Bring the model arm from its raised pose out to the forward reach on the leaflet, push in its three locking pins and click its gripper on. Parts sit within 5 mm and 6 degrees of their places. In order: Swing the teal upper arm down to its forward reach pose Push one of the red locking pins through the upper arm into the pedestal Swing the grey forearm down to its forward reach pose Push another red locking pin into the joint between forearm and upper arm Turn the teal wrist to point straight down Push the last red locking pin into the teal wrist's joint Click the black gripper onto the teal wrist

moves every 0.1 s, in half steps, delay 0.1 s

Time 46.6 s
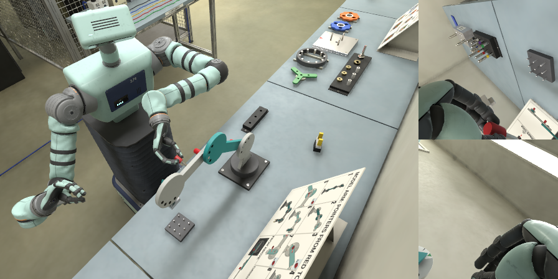C548 R407648337595500469513409540003t512532604i518547605m504547605e342715390 L465659372577534446560490579009t513471604i517448605m503450605e499646467

L437480431483508468500e430490442
L443482431485508468500
L462484439489506475500
L486488448492506483500
L506492466495504489500
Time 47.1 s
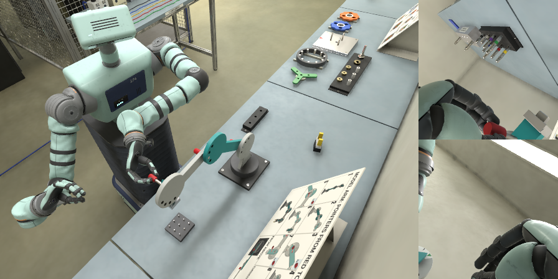C548 R407648337595500469513409540003t512532604i518547605m504547605e342715390 L450654353579505438561483577009t513471604i517448605m503450605e480644452

L516496484
L513496493498500500500
hold
hold
hold
hold
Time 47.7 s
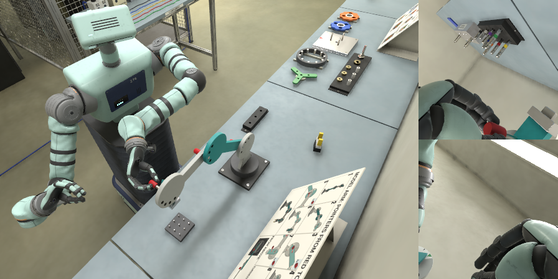C548 R407648337595500469513409540003t512532604i518547605m504547605e342715390 L452653348578502438562483577009t513471604i517448605m503450605e478644451

hold
L501498506
L503498506
hold
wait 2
L502496502498502496500
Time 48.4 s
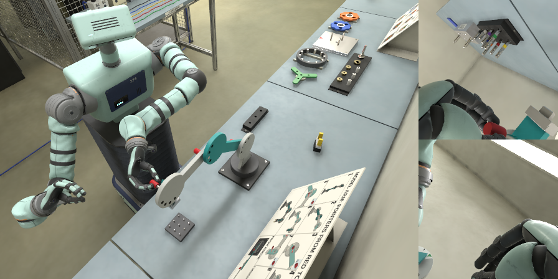C548 R407648337595500469513409540003t512532604i518547605m504547605e342715390 L453653349578502438562483577009t513471604i517448605m503450605e478644451

L506498501497504494500
L515498496496504496500
L523496491496502498500
L526496485
L526496483
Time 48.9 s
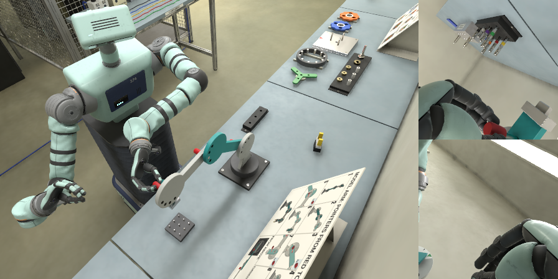C548 R407648337595500469513409540003t512532604i518547605m504547605e342715390 L456653346577497436563483576009t513471604i517448605m503450605e479644452

L522496486
L517496490
L511496495
hold
hold
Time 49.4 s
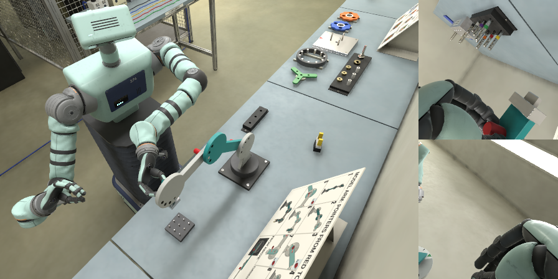C548 R407648337595500469513409540003t512532604i518547605m504547605e342715390 L460653343576497436563483576009t513471604i517448605m503450605e479644451

hold
Lt500495498i500503499m500502499
Lt501500500i500500501m500500501
Lt500501500i500499500m500499500
Lt500501500i500498500m500498500
Lt500502500i500498499m500497499
Lt500503500i500497500m500497500
